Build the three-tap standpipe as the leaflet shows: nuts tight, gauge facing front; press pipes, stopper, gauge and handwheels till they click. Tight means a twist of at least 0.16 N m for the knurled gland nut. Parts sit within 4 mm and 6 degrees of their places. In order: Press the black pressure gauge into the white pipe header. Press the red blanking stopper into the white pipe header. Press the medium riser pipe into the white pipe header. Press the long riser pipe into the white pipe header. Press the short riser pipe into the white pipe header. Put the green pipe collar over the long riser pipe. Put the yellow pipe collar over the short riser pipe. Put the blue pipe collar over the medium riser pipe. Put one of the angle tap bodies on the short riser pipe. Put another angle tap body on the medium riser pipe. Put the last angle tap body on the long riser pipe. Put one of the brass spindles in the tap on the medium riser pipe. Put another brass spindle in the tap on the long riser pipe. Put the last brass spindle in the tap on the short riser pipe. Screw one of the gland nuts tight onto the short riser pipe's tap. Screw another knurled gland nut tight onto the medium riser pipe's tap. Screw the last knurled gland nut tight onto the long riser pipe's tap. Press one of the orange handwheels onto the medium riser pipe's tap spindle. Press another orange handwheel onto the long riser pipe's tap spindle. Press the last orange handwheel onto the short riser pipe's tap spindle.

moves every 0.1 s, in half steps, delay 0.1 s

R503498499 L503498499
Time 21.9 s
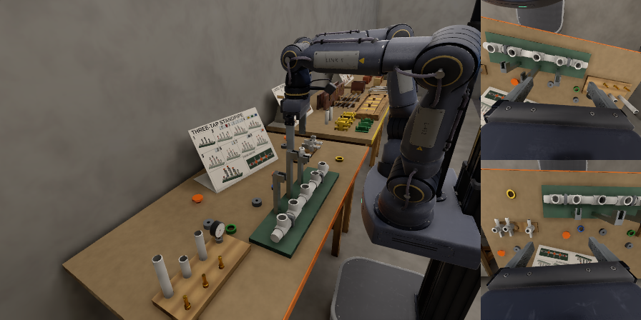C526 R555573507500600500454500411110e634515502 L536574433500600500454500411110e595516382

R503494499 L502494501
R502484501e500484500 L502482501e500484500
R502468501e500468500 L504468502e500466500
R502454501e500456500 L504454500e500456500
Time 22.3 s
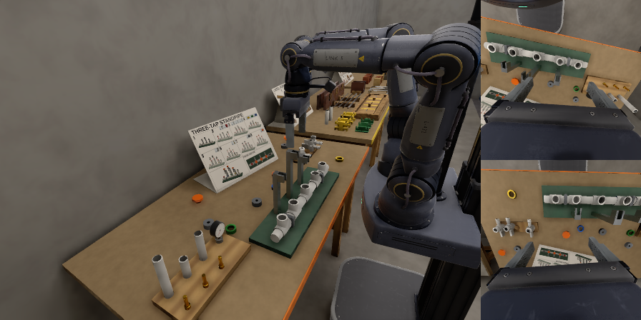C526 R555571507500600500454500411110e634514502 L536571433500600500454500411110e595516382

R503444499e500456500 L503444499e500456500
R503444499e500456500 L501442498e499456502
R504452500e500456500 L502452501e499456502
R504458502e500458500 L504460502e500458500
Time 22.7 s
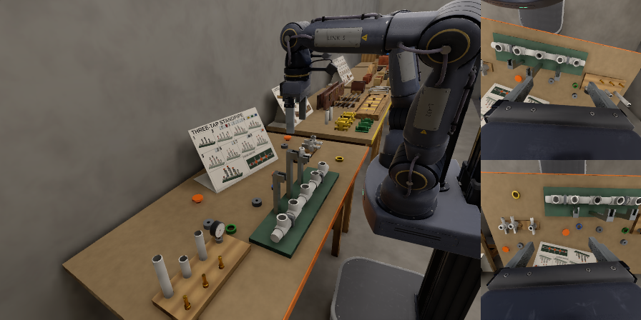C526 R555560507500600500454500411110e634505502 L536561433500600500454500411110e595506382

R502460501e500458500 L503460499e500458500
R503458499e498458499 L503458499e500458500
R503456499e498456499 L502456501e500456500
R503454499e500456500 L504456502e498456499
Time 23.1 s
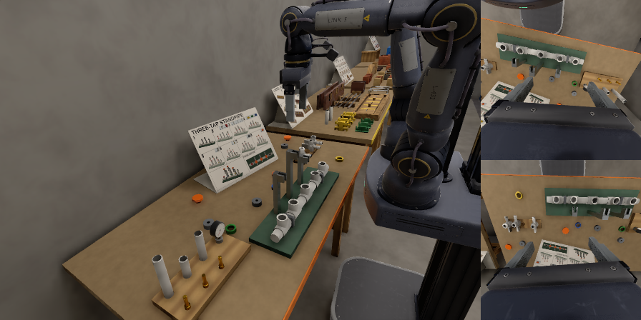C526 R555551507500600500454500411110e634496502 L536552433500600500454500411110e595498382

R502462501e500456500 L504462500e500456500
R502474501e500462500 L503472499e500462500
hold
hold
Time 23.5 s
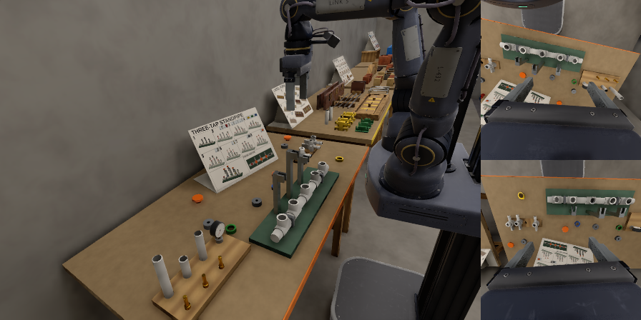C526 R555545507500600500454500411110e634487502 L536546433500600500454500411110e595489382

hold
hold
R504496500
hold
R503500504
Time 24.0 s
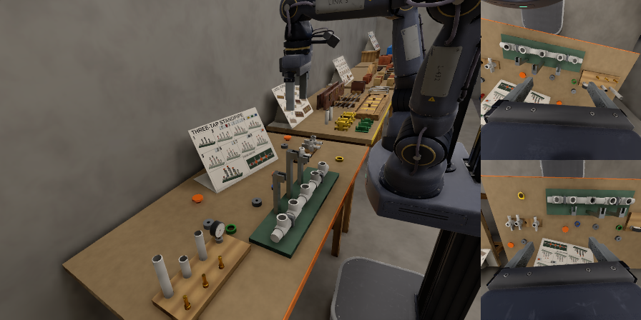C526 R555545507500600500454500411110e634487502 L536546433501600500454500411110e595488382

R500506509
R497512519501502498500e492504512
R497516530e488506521
R498522541501504498500e485506526
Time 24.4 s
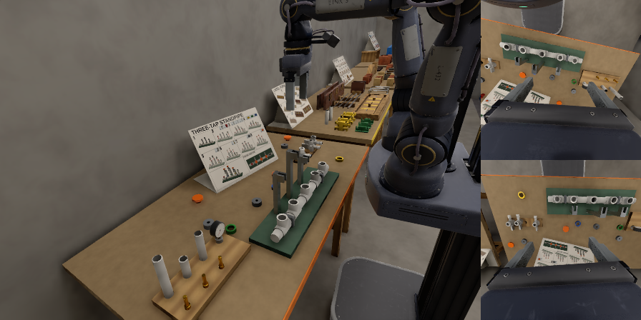C526 R555546508501600500454500411110e633487503 L536546433500600500454500411110e595488382

R498528550501504498500e485508531
R497534556502506496500e482510536
R498538564500506496500e482514542
R501544572500506496500e483516548
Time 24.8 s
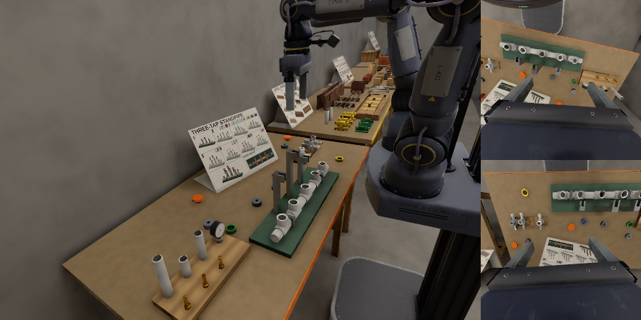C526 R554552518503600501451502413110e630489509 L536546433500600500454500411110e595488382

R504546578499506497500e488518552
R507548581501506498500e491520556
R511546583501506498500e494522557
R516548586500506500500e499524562
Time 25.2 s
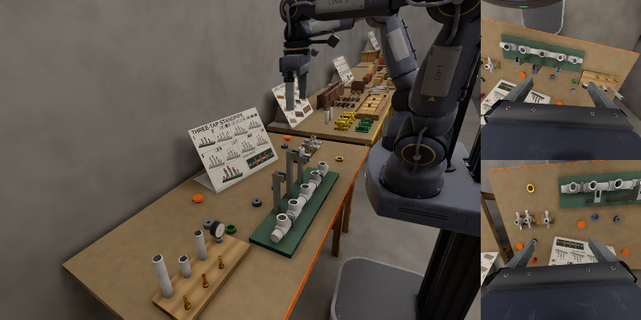C526 R554562534505600500447503415110e627492519 L536546433501600500454500411110e595488382

R519548588498506499500e505524563
R524548587499506502500e509526563
R528544585499508502500e515526561
R531540582501508503500e521526557
